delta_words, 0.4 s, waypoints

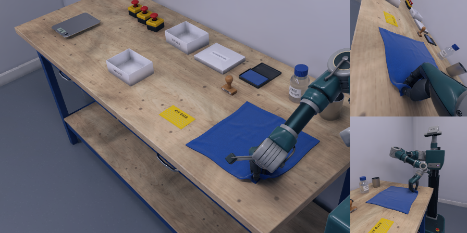R 157 1020 874, -1 100 0, 1 0 100, 3, tips 15 34 125, 21 51 126, 4 52 125, -12 47 122, -27 49 109. Camera 1937, -6 65 75, 100 10 0

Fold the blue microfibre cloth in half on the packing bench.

R right 21 up 28 away 17 cw 8 close 3t501520494i499490497m501495498r500500500l500500500
